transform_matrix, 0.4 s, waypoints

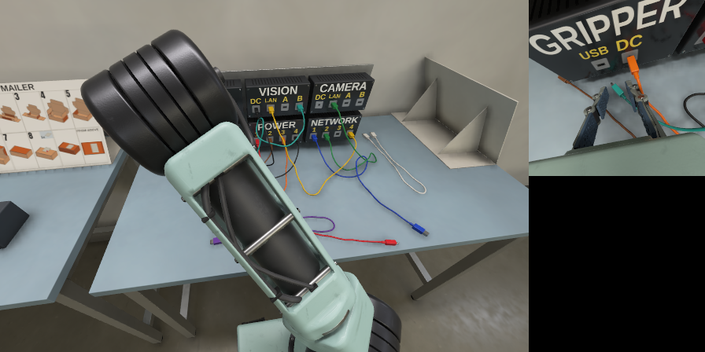R 636 217 29, 68 -1 -74, 0 -100 1, 40. Base. Head -8 45. Camera 1 124 558, 70 -10 -71, -14 -99 0
matrix: 0.737 0.004 0.676 0.636 0.011 -1.000 -0.006 0.217 0.676 0.012 -0.737 0.029; gripper: 0.040
base: 0.000 0.000 0.000
head: -0.139 0.787

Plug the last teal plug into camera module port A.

matrix: 0.735 0.005 0.678 0.636 0.011 -1.000 -0.004 0.217 0.678 0.010 -0.735 0.021
head: -0.140 0.789
